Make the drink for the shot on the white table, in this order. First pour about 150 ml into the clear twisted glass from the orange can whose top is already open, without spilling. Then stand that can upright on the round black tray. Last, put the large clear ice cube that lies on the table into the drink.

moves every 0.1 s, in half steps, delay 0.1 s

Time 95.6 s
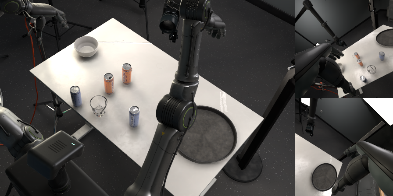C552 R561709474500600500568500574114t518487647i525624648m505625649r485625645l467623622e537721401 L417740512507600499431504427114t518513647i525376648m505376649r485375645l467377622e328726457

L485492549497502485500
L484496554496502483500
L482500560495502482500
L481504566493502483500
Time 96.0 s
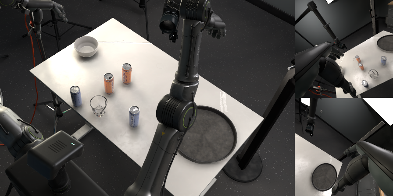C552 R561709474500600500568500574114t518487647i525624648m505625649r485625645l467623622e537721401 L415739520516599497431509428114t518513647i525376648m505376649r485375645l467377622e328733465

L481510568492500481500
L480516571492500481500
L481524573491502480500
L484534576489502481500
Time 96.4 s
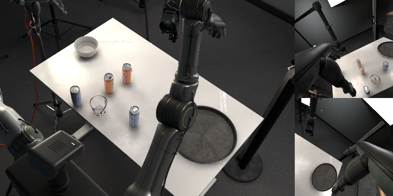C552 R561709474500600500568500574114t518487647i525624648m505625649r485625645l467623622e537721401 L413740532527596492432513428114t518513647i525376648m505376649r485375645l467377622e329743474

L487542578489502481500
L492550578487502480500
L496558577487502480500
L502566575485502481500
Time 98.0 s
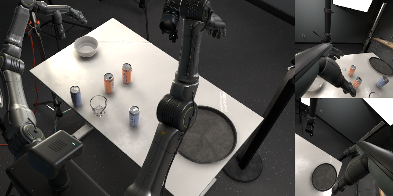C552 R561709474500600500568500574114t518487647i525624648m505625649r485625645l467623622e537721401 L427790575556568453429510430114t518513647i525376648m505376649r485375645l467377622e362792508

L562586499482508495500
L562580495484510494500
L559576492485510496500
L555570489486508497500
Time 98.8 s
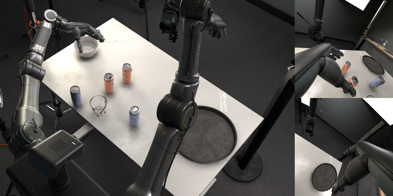C552 R561709474500600500568500574114t518487647i525624648m505625649r485625645l467623622e537721401 L447817574554554436423502437114t518513647i525376648m505376649r485375645l467377622e381807512

L529530485494504499500
L521520488
L513514491497502499500
L506504491
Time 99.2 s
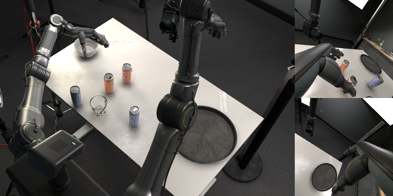C552 R561709474500600500568500574114t518487647i525624648m505625649r485625645l467623622e537721401 L452823573553551432421500439114t518513647i525376648m505376649r485375645l467377622e386809512

hold
hold
hold
hold
hold
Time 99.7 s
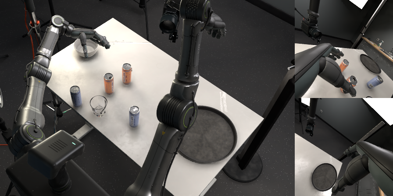C552 R561709474500600500568500574114t518487647i525624648m505625649r485625645l467623622e537721401 L453823572552550431420500439114t518513647i525376648m505376649r485375645l467377622e387810512

hold
L499494491
L499494488
hold
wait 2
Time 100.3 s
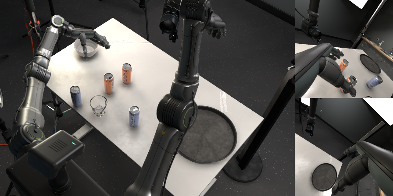C552 R561709474500600500568500574114t518487647i525624648m505625649r485625645l467623622e537721401 L453823571552550431420500439114t518513647i525376648m505376649r485375645l467377622e386811512

hold
L505512489t500497501i500503501m500503500r500503500l500502501
L511532481i500502501m500501500r500506500l500504502
L519562468500502500500t500488503i500506502m500504501r500506500l500504502
L525586459500504500500t500498500i500502500m500503500r500501500l500499500
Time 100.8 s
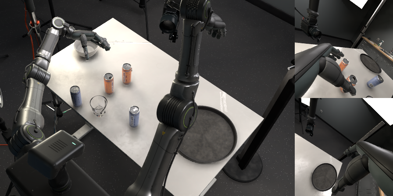C552 R561709474500600500568500574114t518487647i525624648m505625649r485625645l467623622e537721401 L454826570552550431420500439114t518510648i525379649m505377649r485380645l467380624e386812511

L533600452t500498500i500502500m500506500r500502500l500501501
L534602451500504500500t500498499i500502499r500505500l500504502
L534596451i500503499m500505500l501507503
L533588452502504499500t500496500i500502498m500506500r500505500l501508503
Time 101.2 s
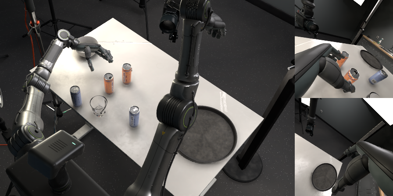C552 R561709474500600500568500574114t518487647i525624648m505625649r485625645l467623622e537721401 L459843563551550430419500441100t518504648i525388652m505383649r485384645l467383626e384825507

L531580450t500497500m500508500r500505500l500506503
L530570451500504500500t500495500i500504499m500505500r500506500l500505502
L528562455500504500500t500492500i500507500m500505500r500505500l500505502
L525552459t500491500i500504500m500505500r500505500l500505501
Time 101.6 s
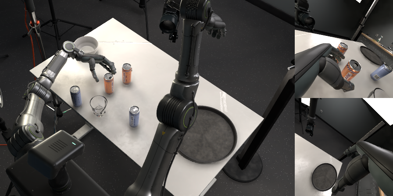C552 R561709474500600500568500574114t518487647i525624648m505625649r485625645l467623622e537721401 L464857556549550429418500443089t518498648i525392650m505391649r485391645l467391629e383835502

L523542466t500497500i500502500m500505500r500505500
L519530471500502500500t500497500i500502500m500505500r500505500l500502500
L513520477t500497500m500504500r500504500
L508512483i500502500
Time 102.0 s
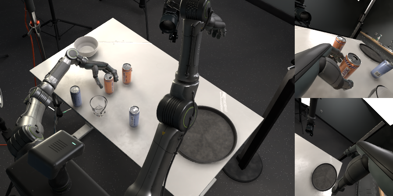C552 R561709474500600500568500574114t518487647i525624648m505625649r485625645l467623622e537721401 L468864550548550428417500444077t518492648i525396650m505398649r485397645l467396630e384842499

L505506489t500501500i500498500
Lt500494500i500502500m500502500
Lt499500500i500499500m500500499
Lt500500499i500503500m500499500
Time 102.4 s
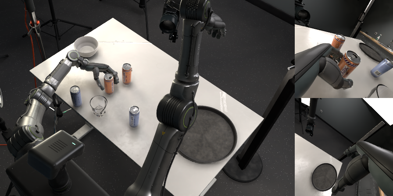C552 R561709474500600500568500574114t518487647i525624648m505625649r485625645l467623622e537721401 L469866549548550428417500445071t518488648i525397650m505400649r485399645l467396630e385843498

Lt500496500i500501500m500501500
Lt501488499i500505500m500503500
L499496496t500501500i500500499m499500500
Lt499502500m500501500r500502500l500502500
Lt499500500i500501500m500504500r500505500l500505500
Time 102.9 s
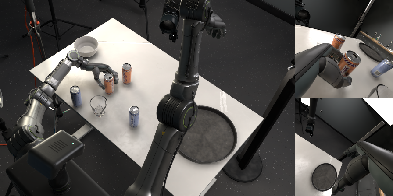C552 R561709474500600500568500574114t518487647i525624648m505625649r485625645l467623622e537721401 L469866549548550428417500445063t519482648i525401649m505401649r485399645l467396630e385843498

Lt500496500i500505500m500505500r500505500l500505500
Lt500496500m500505500r500505500l500505500
Lt500496500i500505500m500505500r500505500l500505500
Li500505500m500505500r500505500l500505500
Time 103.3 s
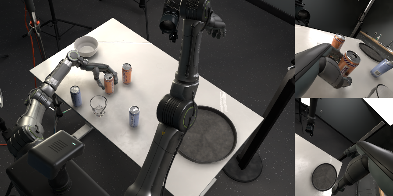C552 R561709474500600500568500574114t518487647i525624648m505625649r485625645l467623622e537721401 L469866549548550428417500445059t518482648i525404649m505406649r485404645l467403630e384843498

Lt500497500i500505500m500505500r500505500l500505500
Lt500497500i500505500m500505500r500505500l500505500
Lt500496500i500505500m500501500r500505500l500505500
Lt500496500i500505500m500499500r500505500l500505500
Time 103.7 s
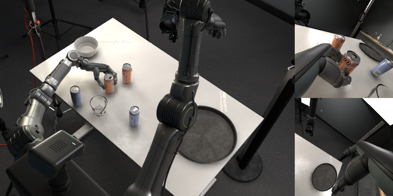C552 R561709474500600500568500574114t518487647i525624648m505625649r485625645l467623622e537721401 L469866549548550428417500445050t518478648i525410649m505412649r485411645l467409630e384843498

Lt500501500i500505500r500505500l500505500
Li500505500r500505500l500505500
Lt500499500i501500500r500501500l500501500
Lt500490499i500502500m500502500r500501500
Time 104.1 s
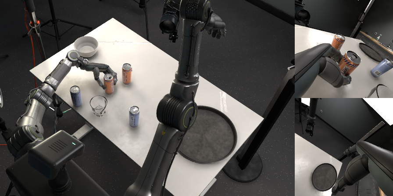C552 R561709474500600500568500574114t518487647i525624648m505625649r485625645l467623622e537721401 L469866549548550428417500445048t518479648i525416649m505411649r485416645l467416630e384843498

Lt501482497i500506499m500504499r500502499
Lt501478496i500509498m500506499r500503499
Li500510498r500504499
Lt500480495i500512497m500507498l500502500
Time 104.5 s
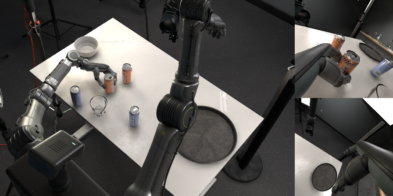C552 R561709474500600500568500574114t518487647i525624648m505625649r485625645l467623622e537721401 L469866549548550428417500445043t519474648i525416649m505412649r485416645l467416630e384843498

hold
hold
hold
hold
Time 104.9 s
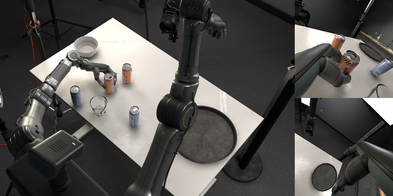C552 R561709474500600500568500574114t518487647i525624648m505625649r485625645l467623622e537721401 L469866549548550428417500445042t519475648i525417649m505413649r485416645l467417630e384843498

L502496499
hold
hold
hold
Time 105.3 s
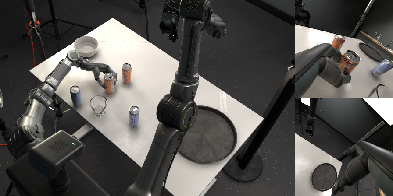C552 R561709474500600500568500574114t518487647i525624648m505625649r485625645l467623622e537721401 L469866549548550428417500445042t519475648i525417649m504413649r485416645l467417630e385843498

hold
L498490497
L498480497
L488462493502506499500
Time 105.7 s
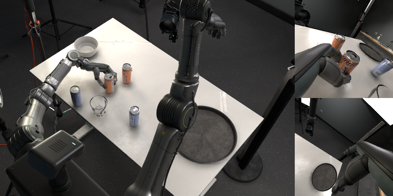C552 R561709474500600500568500574114t518487647i525624648m505625649r485625645l467623622e537721401 L469866549548550428417500445042t518475648i525417649m504413649r485416645l467417630e385843498

L479448490502512499500
L464442483502524499500
L456448477500534500500
L454460468500542500500
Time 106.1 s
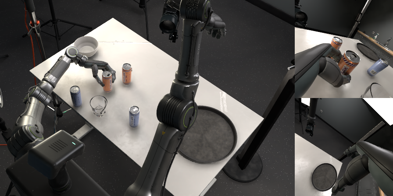C552 R561709474500600500568500574114t518487647i525624648m505625649r485625645l467623622e537721401 L466859548544550425414501450042t518475648i525417649m504413649r485416645l467417630e383840500

L457470461500544500500
L464480457505544504500
L471484457511542505500
L478488457520540508500
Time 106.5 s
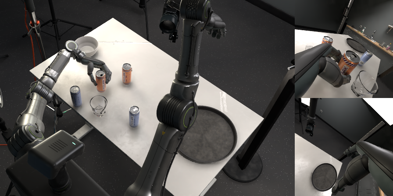C552 R561709474500600500568500574114t518487647i525624648m505625649r485625645l467623622e537721401 L458854543525551417404501471042t518475648i525417649m504413649r485416645l467417630e387835503

L488488460527536508500
L493492461531530510500
L497494466534526511500
L499494469530522509500
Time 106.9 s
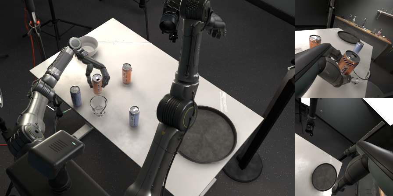C552 R561709474500600500568500574114t518487647i525624648m505625649r485625645l467623622e537721401 L454853536505562422400498492042t518475648i525417649m504413649r485416645l467417630e389834504

L499494474526518507500
L500494478521512505500
L502496484515508504500
L501496490
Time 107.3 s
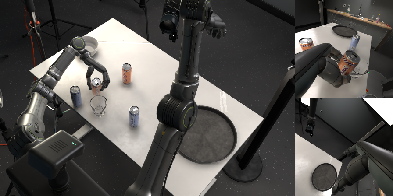C552 R561709474500600500568500574114t518487647i525624648m505625649r485625645l467623622e537721401 L453854533494574433400494503042t518475648i525417649m504413649r485416645l467417630e387835504

hold
hold
hold
L499494496506500501500
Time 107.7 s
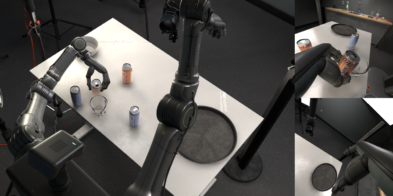C552 R561709474500600500568500574114t518487647i525624648m505625649r485625645l467623622e537721401 L453854532492576436400493504042t518475648i525417649m504413649r485416645l467417630e387835503

L500494493511500502500
L499490488521500503500
L500490486529500504500
L499492488538500506500
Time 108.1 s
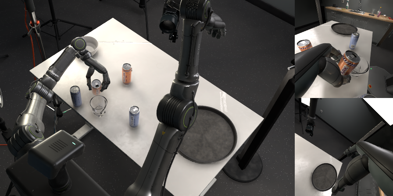C552 R561709474500600500568500574114t518487647i525624648m505625649r485625645l467623622e537721401 L453854532491579440400491504042t518475648i525417649m504413649r485416645l467417630e386835503

L500494493541500507500
L499496496542500508500
L499496498542500508500
L500496500541500507500
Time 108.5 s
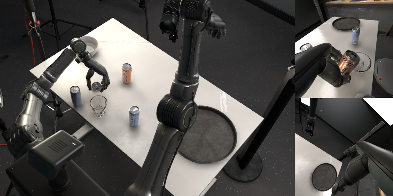C552 R561709474500600500568500574114t518487647i525624648m505625649r485625645l467623622e537721401 L453854532487590459401487501042t518475648i525417649m504413649r485416645l467417630e381835502

L499496498539500505500
L499494498537500504500
L499492498532500505500
L499492498528500505500t499480496i499511498m501505499r501504499
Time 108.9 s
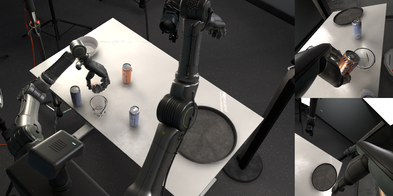C552 R561709474500600500568500574114t518487647i525624648m505625649r485625645l467623622e537721401 L453854533484597481401483498042t518475648i525417649m504413649r485416645l467417630e377836501

L501492497525500505500
L501492497522500504500
L499492496519500504500
L499492496517500503500
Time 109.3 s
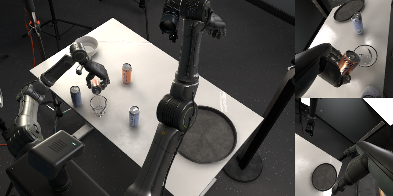C552 R561709474500600500568500574114t518487647i525624648m505625649r485625645l467623622e537721401 L453854534481598496402481495042t518475648i525417649m505413649r485416645l467417630e376837500

L499494496516500502500
L501494494514500503500
L501494494513500501500
L501494494511500502500
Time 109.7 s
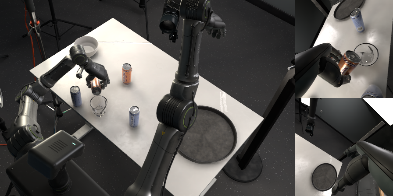C552 R561709474500600500568500574114t518487647i525624648m505625649r485625645l467623622e537721401 L452853534480598505402480493042t518475648i525417649m505413649r485416645l467417630e375838499

L499494496508500502500
L499494496508500502500
L499494496508500502500
L499494496508500502500
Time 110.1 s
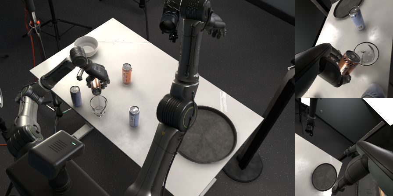C552 R561709474500600500568500574114t518487647i525624648m505625649r485625645l467623622e537721401 L452853534478597510403479492042t518475648i525417649m505413649r485416645l467417630e375838499

L499494496508500502500
L501494494508500502500
L501494494508500502500
hold
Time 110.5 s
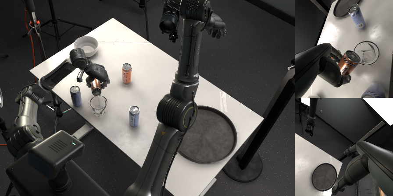C552 R561709474500600500568500574114t518487647i525624648m505625649r485625645l467623622e537721401 L452853534478596515403479491042t518475648i525417649m505413649r485416645l467417630e375839498

L501494497506500501500
L499492496508500502500
L501492494508500502500
L501494494508500502500
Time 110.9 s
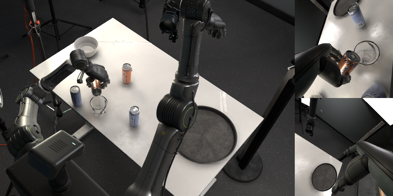C552 R561709474500600500568500574114t518487647i525624648m505625649r485625645l467623622e537721401 L452852534477596518403479490042t518475648i525417649m505413649r485416645l467417630e375840498

L501494494508500502500
hold
L499494496508500502500
L499494496
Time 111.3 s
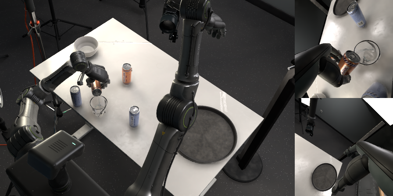C552 R561709474500600500568500574114t518487647i525624648m505625649r485625645l467623622e537721401 L452852534476594523403478489042t518475648i525417649m505413649r485416645l467417630e376841498

L499494496508500502500
L501494494508500502500
L501494494508500502500t501480496
L501494494507500500500
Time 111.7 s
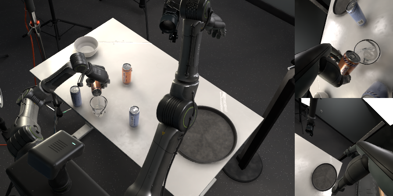C552 R561709474500600500568500574114t518487647i525624648m505625649r485625645l467623622e537721401 L452851534475593527403478488042t518475648i525417649m505413649r485416645l467417630e376842497

L499494496507500500500
hold
hold
hold
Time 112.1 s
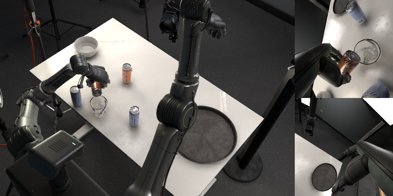C552 R561709474500600500568500574114t518487647i525624648m505625649r485625645l467623622e537721401 L452851534475592530403478487042t519474648i525416649m505413649r486416645l467417630e376842497

hold
hold
hold
hold
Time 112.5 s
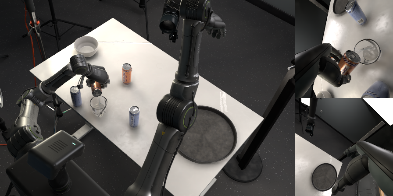C552 R561709474500600500568500574114t518487647i525624648m505625649r485625645l467623622e537721401 L452851534475592530403478487042t519474648i525416649m505413649r486416645l467417630e376842497

hold
hold
hold
hold
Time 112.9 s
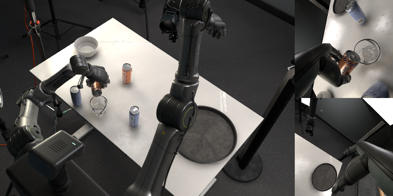C552 R561709474500600500568500574114t518487647i525624648m505625649r485625645l467623622e537721401 L452851534475592530403478487042t519474648i525416649m505413649r486416645l467417630e376842497

hold
hold
hold
hold
